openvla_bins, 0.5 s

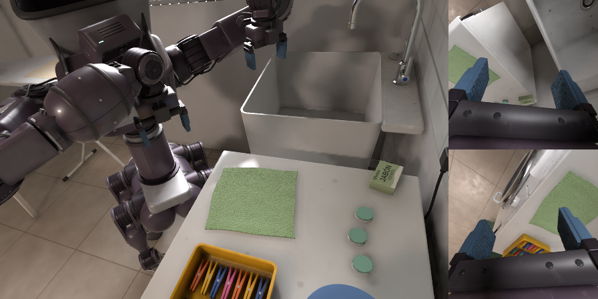R -144 -43 724, 15 76 63, 89 -39 25, 94. L 126 -271 868, 15 76 63, 89 -39 25, 94. Camera 608, -15 -76 -63

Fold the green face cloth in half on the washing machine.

156 148 127 119 90 95 199 133 202 81 121 91 99 203
